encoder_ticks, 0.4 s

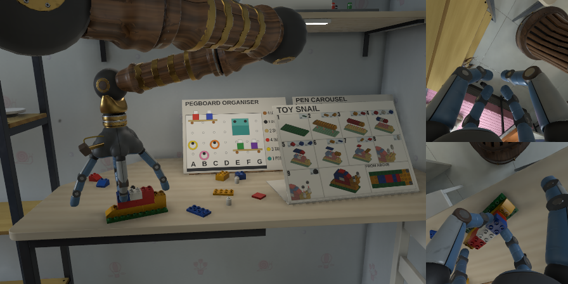R joints 43 89 -106 130 80 -79 56, 483 -117 64, -2 -2 -100, 85 53 -3, 25, tips 0 -23 177, 116 0 177, 0 22 177, -116 0 177. L joints 95 91 -70 140 -74 102 -44, 386 428 294, 0 0 -100, 0 -100 0, 30, tips 0 25 178, 25 0 178, 0 -25 178, -25 0 178. Torso joints 380. Camera -227 -487 374, 96 17 -23, 17 -99 -2
2533,3063,839,3528,2956,1147,2691,25,0,-23,177,116,0,177,0,22,177,-116,0,177,3132,3085,1254,3639,1208,3208,1549,30,0,25,178,25,0,178,0,-25,178,-25,0,178,380

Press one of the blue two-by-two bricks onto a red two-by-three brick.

2533,3064,841,3528,2958,1145,2690,30,0,-26,177,116,0,177,0,25,177,-116,0,177,3134,3086,1256,3640,1209,3209,1549,30,0,25,178,25,0,178,0,-25,178,-25,0,179,380
